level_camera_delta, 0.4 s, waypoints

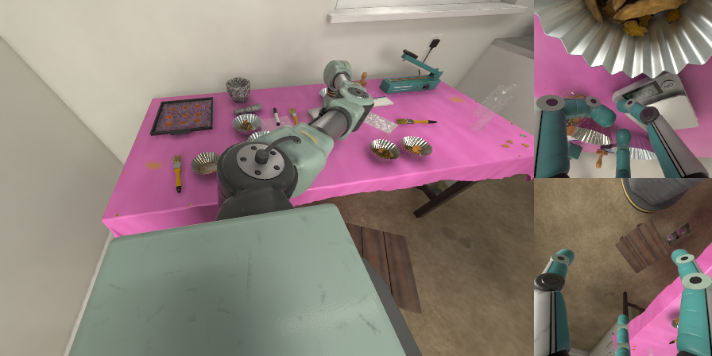R 489 274 10, 0 100 0, -17 0 99, 142, tips 0 -82 147, 71 41 147, -71 41 147. L 311 506 755, 24 94 25, -95 28 -14, 11, tips 0 -3 145, 16 -9 108, -17 -9 109. Camera 532, 0 79 61, 100 0 0

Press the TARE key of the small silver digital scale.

R500500501 L501494500500500501501t500506504i500500500m500500500
